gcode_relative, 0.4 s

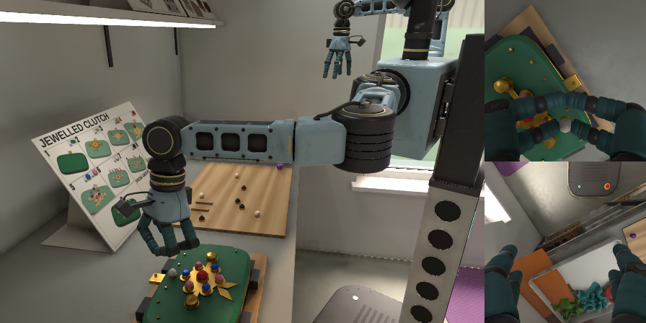R 365 -247 327, 0 0 -100, 0 100 0, 112, tips 19 -66 131, 19 66 131, -19 66 131, -19 -66 131. L 259 691 94, 1 13 -99, 99 -12 -1, 0, tips 19 6 108, 19 -6 108, -19 -13 109, -19 13 109. Base. Camera -167 1001 476, 58 -73 -36, -78 -62 0

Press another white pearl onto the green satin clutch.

T1 G91 G1 X0.0 Y0.3 Z0.1
T2 G91 G1 X-15.1 Y29.5 Z-24.9 A0.1 B-0.1 C-5.0 S0.0
